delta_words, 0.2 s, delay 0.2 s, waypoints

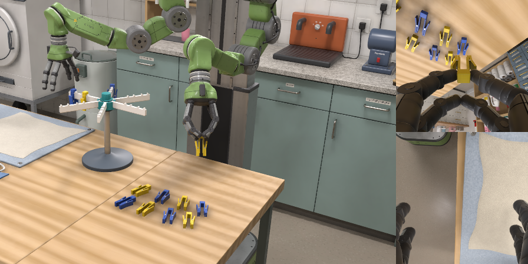R -496 577 1841, 0 100 0, -40 0 -91, 126, tips 18 -74 147, 18 74 147, -18 74 147, -18 -74 147. L 36 544 1303, 6 84 -54, 99 0 12, 11, tips 19 15 146, 18 -12 146, -18 -8 144, -18 6 145. Base. Camera 741, 2 38 92, 100 -5 0

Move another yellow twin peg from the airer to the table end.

R right 0 tipaway 0m500500500 L right 96 down 88 near 69 tipnear 8 ccw 2 tipright 1 close 11t500494498i500507497m500502500r500499500 B500501500
